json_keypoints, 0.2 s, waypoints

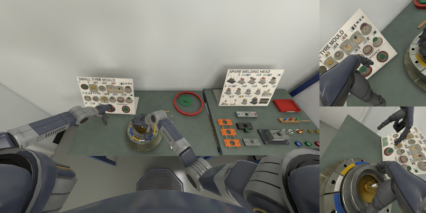R 419 122 113, 4 1 -100, 34 94 2, 96, tips 16 -22 118, 21 114 120, 4 114 121, -12 110 120, -28 104 102. L 471 340 172, 0 0 -100, -98 17 0, 96, tips 15 8 124, 24 -102 125, 6 -102 126, -10 -40 66, -21 -39 60. Base. Head 0 56. Camera 106 3 830, 56 0 -83, 0 -100 0
{"right": {"points": [414.6, 121.0, 232.6, 399.0, 67.7, 111.5, 438.8, 176.7, 114.0], "thumb": [15.6, -22.2, 118.1], "index": [20.8, 113.9, 119.7], "middle": [4.2, 114.4, 121.3], "ring": [-12.0, 110.3, 120.0], "little": [-28.1, 103.9, 102.2]}, "left": {"points": [470.9, 339.9, 292.2, 413.9, 349.8, 172.2, 527.9, 329.7, 172.2], "thumb": [15.2, 8.5, 123.8], "index": [23.8, -102.2, 125.5], "middle": [6.0, -102.3, 125.6], "ring": [-9.7, -40.4, 66.0], "little": [-21.0, -39.3, 59.6]}, "base": [0.0, 0.0, 0.000], "head": [0.002, 0.972]}

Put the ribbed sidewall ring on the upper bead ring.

{"right": {"points": [414.5, 121.1, 229.9, 399.1, 67.8, 108.7, 438.9, 176.7, 111.3], "thumb": [11.4, -7.1, 122.1], "index": [19.7, 97.8, 124.7], "middle": [4.4, 105.5, 122.6], "ring": [-10.9, 103.3, 121.9], "little": [-28.1, 103.8, 102.3]}, "left": {"points": [470.7, 339.7, 292.3, 413.7, 349.6, 172.3, 527.9, 329.5, 172.4], "index": [23.4, -102.7, 125.0], "middle": [6.0, -102.1, 125.6], "ring": [-9.7, -40.4, 65.5], "little": [-21.6, -39.3, 59.1]}, "base": [0.0, 0.1, 0.000]}
